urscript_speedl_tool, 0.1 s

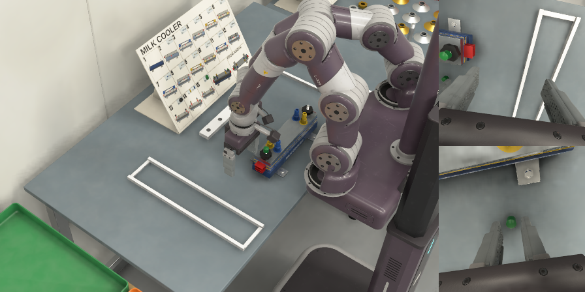R 82 1411 1357, 0 100 0, -60 0 -80, 30. L 60 1280 1140, 0 100 0, -61 0 -79, 94. Base. Camera 1445, 0 73 68, 100 0 0

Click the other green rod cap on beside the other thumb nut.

speedl(in_tool([-0.008, -0.007, 0.057, 0.00, 0.00, 0.00]), a=5) # right
rq_move(175) # right
speedl(in_tool([0.000, 0.000, 0.000, 0.00, 0.00, 0.00]), a=5) # left
rq_move(1) # left
set_base([0.000, 0.000, 0.00])
